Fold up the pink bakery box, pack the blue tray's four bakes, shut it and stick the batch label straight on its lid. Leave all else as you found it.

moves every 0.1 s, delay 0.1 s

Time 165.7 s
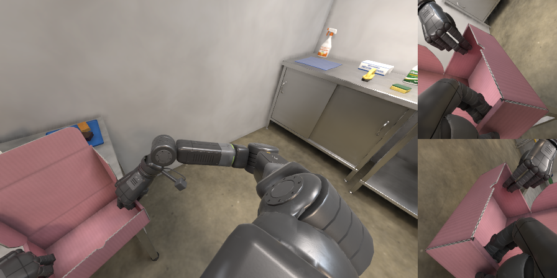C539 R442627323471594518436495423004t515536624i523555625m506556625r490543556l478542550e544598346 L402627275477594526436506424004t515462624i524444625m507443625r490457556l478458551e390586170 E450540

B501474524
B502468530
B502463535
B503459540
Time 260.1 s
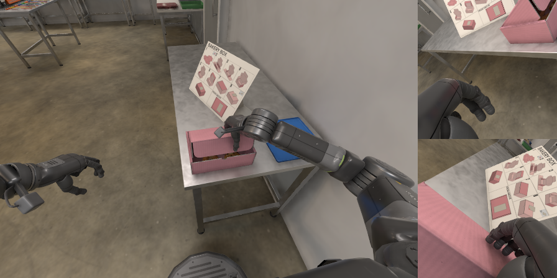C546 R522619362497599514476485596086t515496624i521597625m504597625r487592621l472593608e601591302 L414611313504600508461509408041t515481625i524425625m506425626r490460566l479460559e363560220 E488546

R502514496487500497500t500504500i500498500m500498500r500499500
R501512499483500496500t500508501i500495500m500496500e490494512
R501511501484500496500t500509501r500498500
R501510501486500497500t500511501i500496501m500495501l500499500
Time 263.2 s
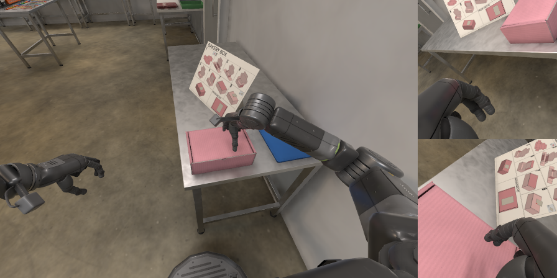C546 R519612359497600504479496598087t515495624i523596627m506598625r490540567l479539560e596587308 L414611313504600508461508408041t515481625i524425625m506425626r490460566l479460559e363560220 E488546

R473495487534506513500t500512500i500493499m500487500
R472495487534506513500t500512500i500488500m500487501
R472496488535506513500t500513500i500488500m500488500e482537479
R471497489535507513500t500512500i500488500m500488500e477537478
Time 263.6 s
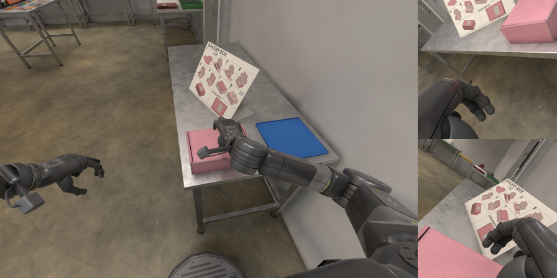C546 R506609356482583553494445583055t515512624i523582625m506581625r490540566l479539560e593603298 L414611313504600508461508408041t515481625i524425625m506425626r490460566l479460559e363560220 E488546

R477498491528505510500t500510500i500488500m500488500e479528483
R487499494516503506500t500509500i500489500m500493500
Rt500502500i500495500m500495500
Rt500503500i500497500m500497500
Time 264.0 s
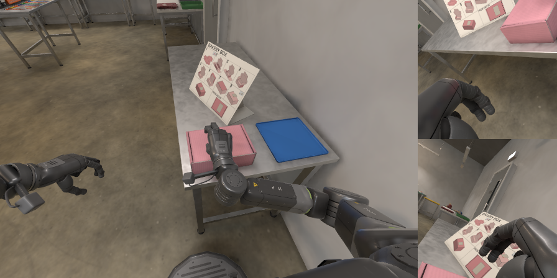C546 R500608354478564573504426567032t515523624i523569626m506570625r490540566l479539560e588610294 L414611313504600508461509408041t515481625i524425625m506425626r490460566l479460559e363560220 E488546

R501500501i500498500m500498500l500500499
Rt501513497i499492498m500494498r500500498l500500498
Rt500501500i500499500m500499500r499500500l500500499
Rt499500500
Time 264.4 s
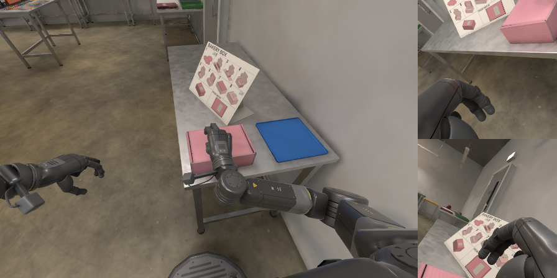C546 R500608354478565573504426567020t516530623i523564624m506565624r490540565l479539559e587610294 L414611313504600508461509408041t515481625i524425625m506425626r490460566l479460559e363560220 E488546

R501499501t499496501r500500501l500500501
hold
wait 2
B500501499
B500506495
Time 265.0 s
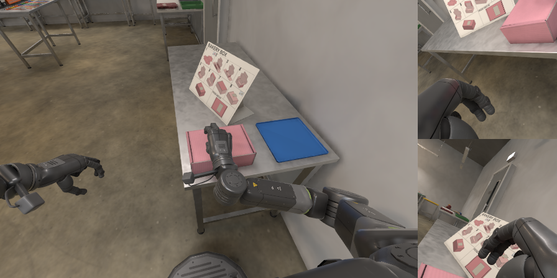C546 R500608354478565573504426567026t515526624i523567625m506567625r490540566l479539560e587610294 L414611313504600508461509408041t515481625i524425625m506425626r490460566l479460559e363560220 E488546

B499512488
B499519481
B499525475
B499532470
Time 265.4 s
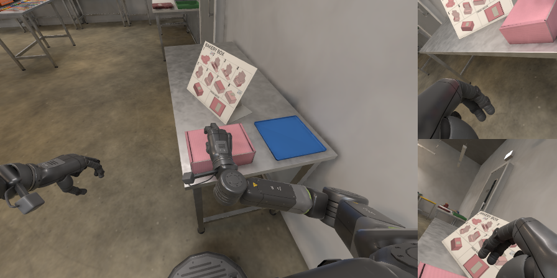C546 R499608354478565573504426567026t515526624i523567625m506567625r490540566l479539560e585610293 L413611313503600508461508408041t515481625i524425625m506425626r490460566l479460559e360560221 E488546

B499537464
B499543458
B499547453
B499552449
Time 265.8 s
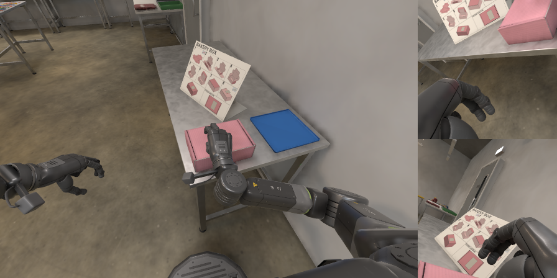C546 R499608354478565573504426567026t515526624i523567625m506567625r490540566l479539560e585610292 L413611313503600508461508408041t515481625i524425625m506425626r490460566l479460559e360560222 E488546

B499557444
B499561440
B500564437
B500566435
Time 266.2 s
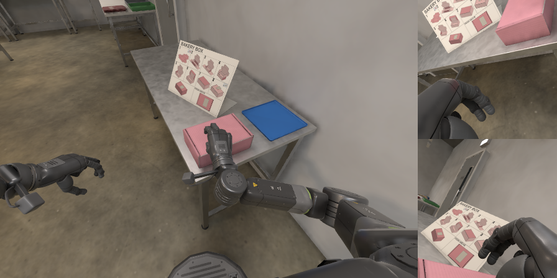C546 R499608354478564573504426567026t515526624i523567625m506567625r490540566l479539560e587610294 L413611313503600508461508408041t515481625i524425625m506425626r490460566l479460559e362560220 E488546

B500568434
B500569432
B500571431
B500570431
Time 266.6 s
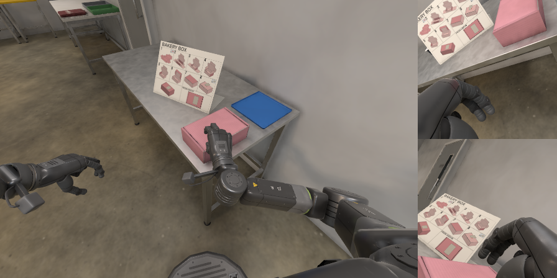C546 R499608355478564573504426567026t515526624i523567625m506567625r490540566l479539560e587610294 L414611313504600508461509408041t515481625i524425625m506425626r490460566l479460559e363560220 E488546

B500569432
B500568434
B500566436
B500564438
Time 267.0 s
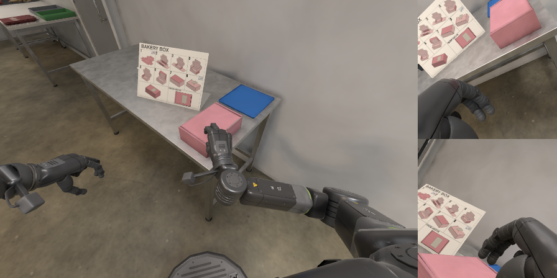C546 R500608355478564573504426567026t515526624i523567625m506567625r490540566l479539560e585610291 L414611313504600508461509408041t515481625i524425625m506425626r490460566l479460559e359560223 E488546

B499560441
B499556444
B499552448
B499548453
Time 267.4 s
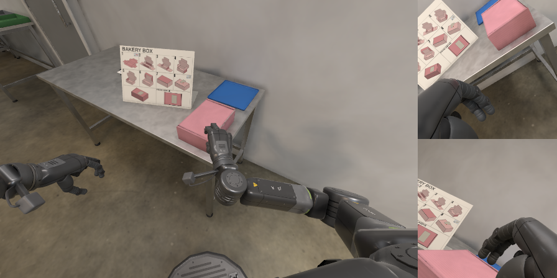C546 R500608355478564573504426567026t515526624i523567625m506567625r490540566l479539560e587610292 L414611313504600508461509408041t515481625i524425625m506425626r490460566l479460559e361560223 E488546

B499543458
B499537464
B499532469
B499526475
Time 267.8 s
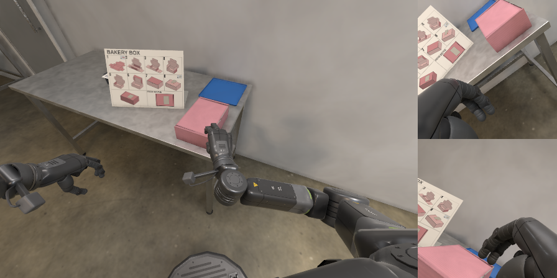C546 R500608355478565573504426567026t515526624i523567625m506567625r490540566l479539560e588610294 L414611313504600508461509408041t515481625i524425625m506425626r490460566l479460559e364560221 E488546

B499519481
B499512488
B500506495
B501503498
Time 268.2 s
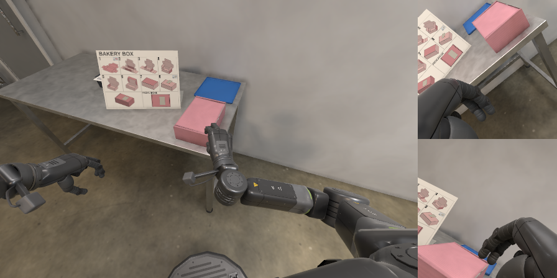C546 R500608355478565573504426567026t515526624i523567625m506567625r490540566l479539560e588610294 L414611313504600508461509408041t515481625i524425625m506425626r490460566l479460559e364560221 E488546

B503505499
B506509498
B509515497
B511520496
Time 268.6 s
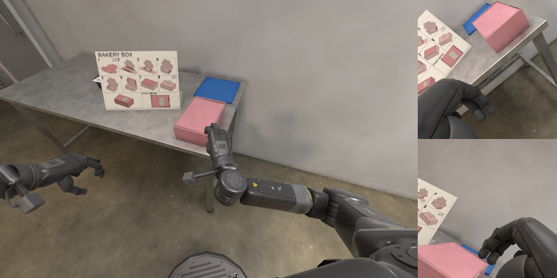C546 R499608355478564573504426567026t515526624i523567625m506567625r490540566l479539560e585610295 L413611313503600508461508408041t515481625i524425625m506425626r490460566l479460559e361560221 E488546

B513524496
B516528495
B519532494
B521536493
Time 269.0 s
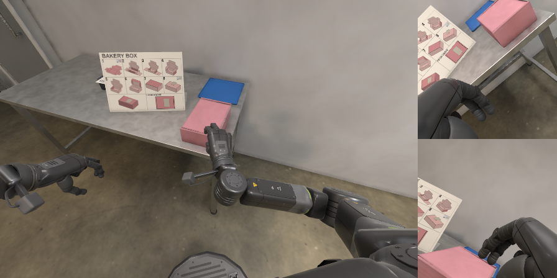C546 R499608355478564573504426567026t515526624i523567625m506567625r490540566l479539560e585610295 L413611313503600508461509408041t515481625i524425625m506425626r490460566l479460559e361560221 E488546

B523540492
B525544491
B527547491
B529551491
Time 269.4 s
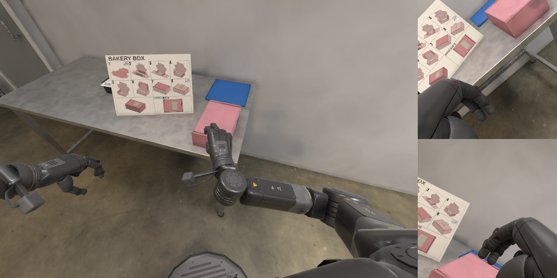C546 R499608354478564573504426567026t515526624i523567625m506567625r490540566l479539560e584610295 L414611313503600508461508408041t515481625i524425625m506425626r490460566l479460559e360560222 E488546

B531554490
B533557489
B535559488
B536561488
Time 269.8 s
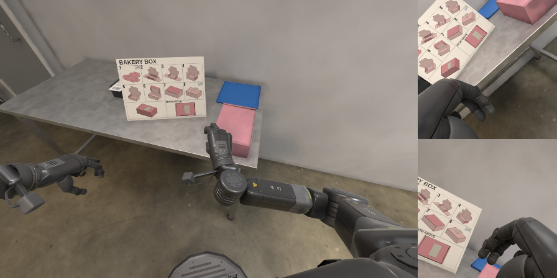C546 R499608354478564573504426567026t515526624i523567625m506567625r490540566l479539560e584610295 L414611313504600508461509408041t515481625i524425625m506425626r490460566l479460559e359560222 E488546

B537563487
B537565487
B538566487
B540568487
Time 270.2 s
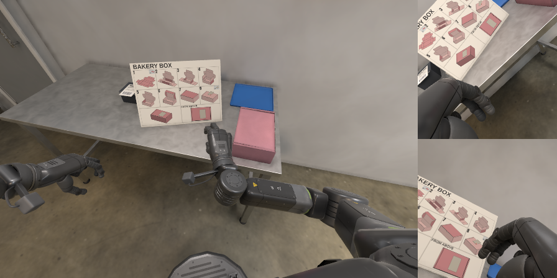C546 R499608354478565573504426567026t515526624i523567625m506567625r490540566l479539560e584610295 L414611313504600508461508408041t515481625i524425625m506425626r490460566l479460559e359560222 E488546

B540568487
B540568487
B540568487
B540569487
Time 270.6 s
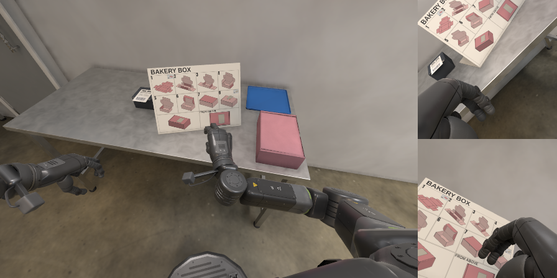C546 R500608354478565573504426567026t515526624i523567625m506567625r490540566l479539560e583610295 L414611313504600508461509408041t515481625i524425625m506425626r490460566l479460559e359560222 E488546

B539567487
B539567487
B538565487
B537564488
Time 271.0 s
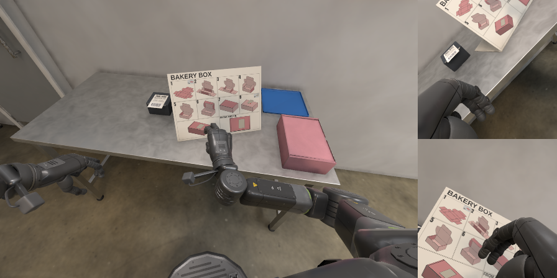C546 R500608354478565573504426567026t515526624i523567625m506567625r490540566l479539560e584610295 L414611313504600508461508408041t515481625i524425625m506425626r490460566l479460559e359560222 E488546

B536562488
B535561488
B534558489
B532556489
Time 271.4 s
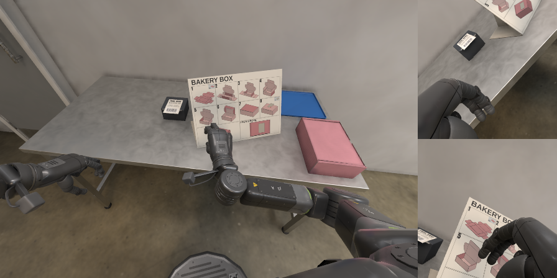C546 R500608354478565573504426567026t515526624i523567625m506567625r490540566l479539560e585610295 L414611313504600508461509408041t515481625i524425625m506425626r490460566l479460559e360560222 E488546

B531553490
B529550490
B527547491
B525544491
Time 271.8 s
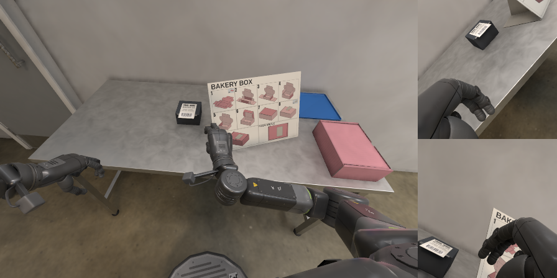C546 R500608354478565573504426567026t515526624i523567625m506567625r490540566l479539560e585610294 L414611313504600508461508408041t515481625i524425625m506425626r490460566l479460559e361560222 E488546

B522539493
B521535494
B518530494
B516527494
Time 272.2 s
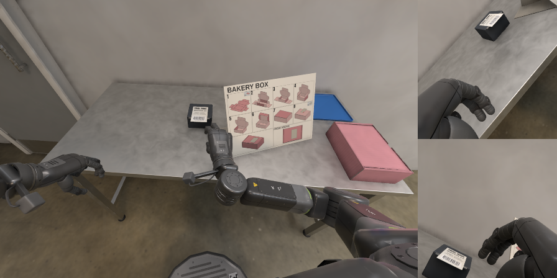C546 R500608354478565573504426567026t515526624i523567625m506567625r490540566l479539560e587610294 L414611313504600508461509408041t515481625i524425625m506425626r490460566l479460559e362560221 E488546

B513523495
B510518497
B507513498
B505509499
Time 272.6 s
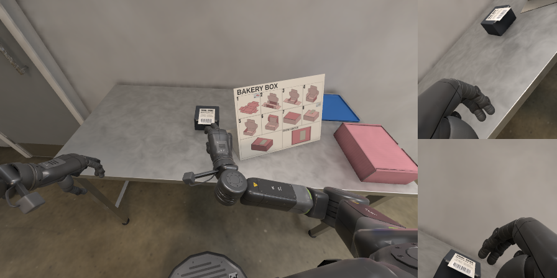C546 R500608354478565573504426567026t515526624i523567625m506567625r490540566l479539560e588610294 L414611313504600508461508408041t515481625i524425625m506425626r490460566l479460559e363560220 E488546

hold
hold
hold
hold
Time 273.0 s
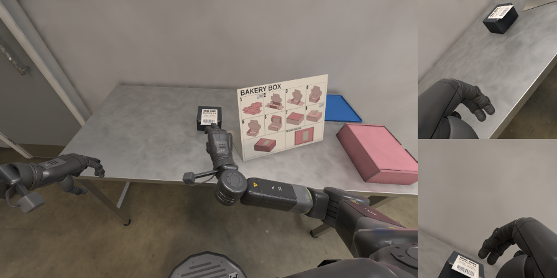C546 R500608354478565573504426567026t515526624i523567625m506567625r490540566l479539560e588610294 L414611313504600508461508408041t515481625i524425625m506425626r490460566l479460559e363560220 E488546

hold
hold
hold
hold
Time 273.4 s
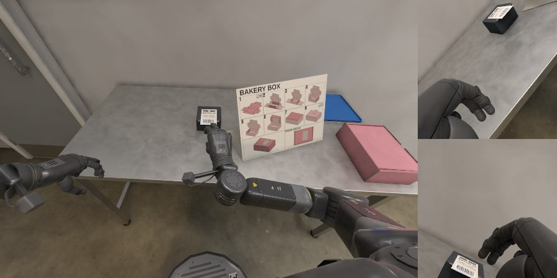C546 R500608354478565573504426567026t515526624i523567625m506567625r490540566l479539560e587610294 L414611313504600508461508408041t515481625i524425625m506425626r490460566l479460559e363560220 E488546

hold
R501511519
R501522539500499500500
R501530551e498494509
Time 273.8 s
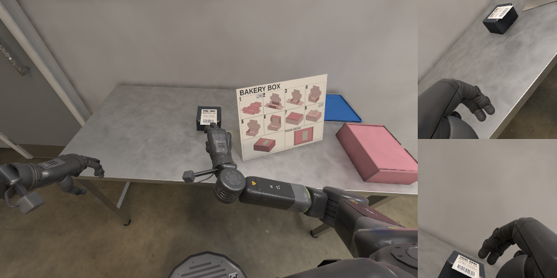C546 R499612361478565573503426567026t515526624i523567625m506567625r490540566l479539560e587610295 L414611313504600508461509408041t515481625i524425625m506425626r490460566l479460559e363560220 E488546

R501529550e495494511
R501526546500499500500
R501523540
R502519533500499501500
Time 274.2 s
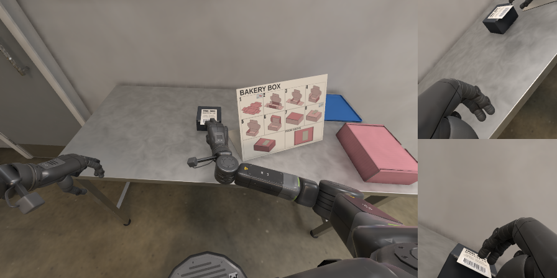C546 R499622377477565573502426567026t515526624i523567625m506567625r490540566l479539560e585608298 L414611313504600508461508408041t515481625i524425625m506425626r490460566l479460559e363560220 E488546

R502517526
R502510515
hold
R501499501
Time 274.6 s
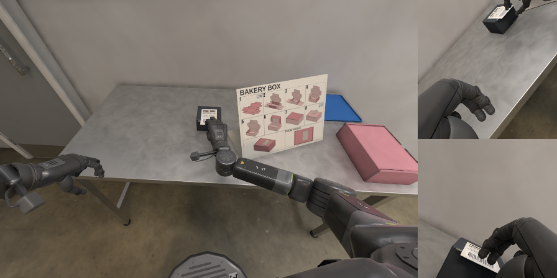C546 R500628386476565573503426567026t515526624i523567625m506567625r490540566l479539560e581609299 L414611313504600508461508408041t515481625i524425625m506425626r490460566l479460559e363560220 E488546

hold
R501499500
R501501505
R501505514
R501506522
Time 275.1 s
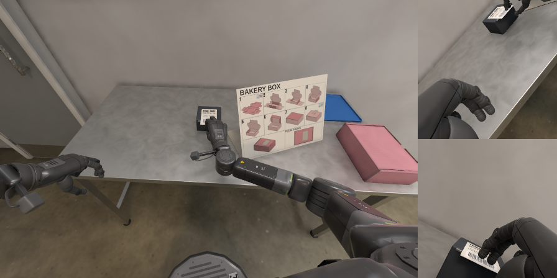C546 R500628387476565573503426567026t515526624i523567625m506567625r490540566l479539560e581609300 L414611313504600508461508408041t515481625i524425625m506425626r490460566l479460559e363560220 E488546

R501504523e492495510
R502501521
R502500519
R501500514
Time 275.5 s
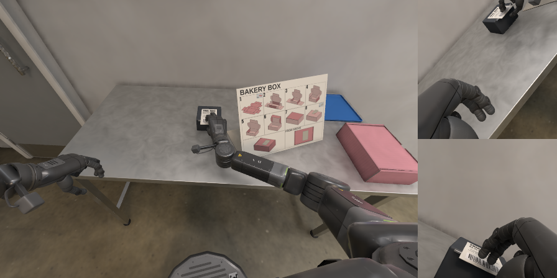C546 R500630396476565573503426567026t515526624i523567625m506567625r490540566l479539560e578607303 L414611313504600508461508408041t515481625i524425625m506425626r490460566l479460559e363560220 E488546

R502499508
hold
hold
R501499499t500505500i500495500m500495500
hold
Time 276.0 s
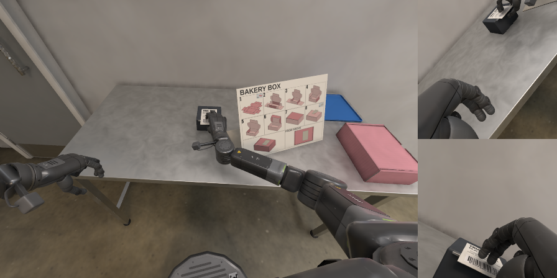C546 R500630399476565573503426567026t515526624i523567626m506567625r490540566l479539560e576607304 L414611313504600508461508408041t515481625i524425625m506425626r490460566l479460559e363560220 E488546

Ri500494500m500495500
Rt500504500i500494500m500499500
Rt500503500i500494500
Rt500503500i500494499
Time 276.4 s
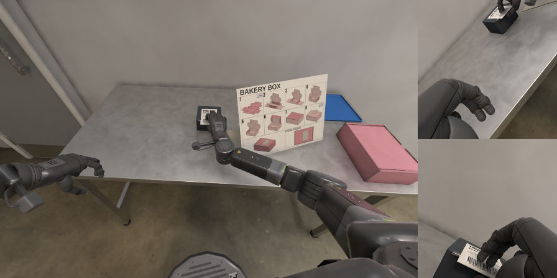C546 R500630399476564573503426567015t515532624i524560626m506564626r490540566l479539560e576607304 L414611313504600508461508408041t515481625i524425625m506425626r490460566l479460559e363560220 E488546

Rt500504500i500494499
Rt500504500i500499499
Rt500504500
Rt500501499i499498499m500498499
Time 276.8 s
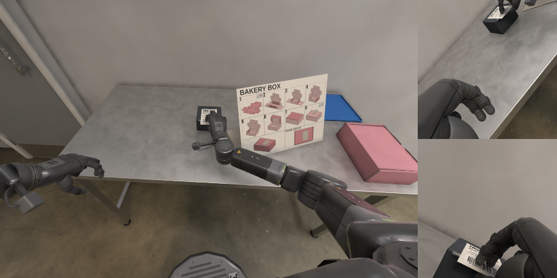C546 R500630399476564573503426567010t515535624i524556625m506564626r490540566l479539560e576607304 L414611313504600508461508408041t515481625i524425625m506425626r490460566l479460559e363560220 E488546

Rt500505498i499494499m500495498r500500498l500500499
Rt501510496i498491498m500493497r500500497l501500497
R501497499t501511496m499492497
R501494497i498492497m499494498r500500497
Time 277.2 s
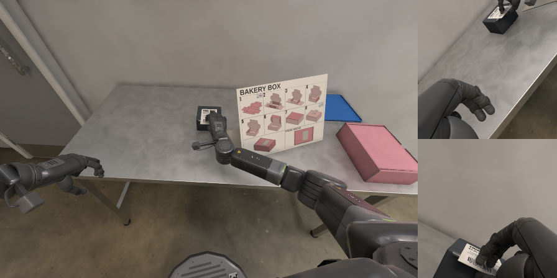C546 R500629399476564573503425567003t515540623i524556626m507561624r490540564l479539558e576606304 L414611313504600508461508408041t515481625i524425625m506425626r490460566l479460559e363560220 E488546

R501490495t500506498i498490496r500500497l500500498
R501485492m500497499l500500498
R501479490r500500497l500500498
R501475490t501504499i500496498m500499500r500500497l501501498e509492503
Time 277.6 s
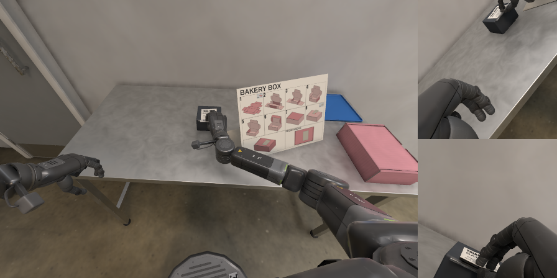C546 R500625397476565573503426567000t515542622i522552624m506557623r490540561l479539555e579606304 L414611313504600508461508408041t515481625i524425625m506425626r490460566l479460559e363560220 E488546

R500471492t501502500i500498500m500500501l500501498e508489506
R500468494i500498499r500501497l500501498
R501464497i499497499l500501498
R501459498t501504499i499496499m500498499
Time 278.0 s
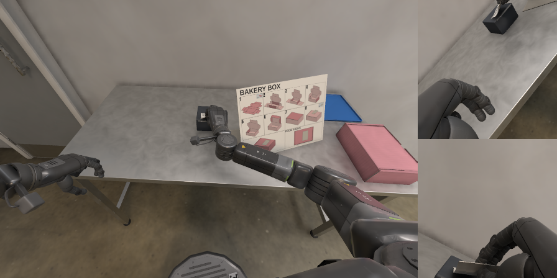C546 R500614394476565573503426567000t515542623i523552624m506558625r491541558l479541553e581602306 L414611313504600508461508408041t515481625i524425625m506425626r490460566l479460559e363560220 E488546

R501465499r499501499l500501499
R500480499
R501494500r499501499
Rr500502499
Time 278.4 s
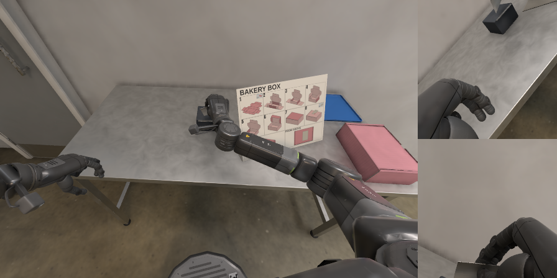C546 R500603394476565573503426567000t515541623i523552625m506557624r490542556l478542551e582599309 L414611313504600508461508408041t515481625i524425625m506425626r490460566l479460559e363560220 E488546

hold
hold
Rt500505499
hold
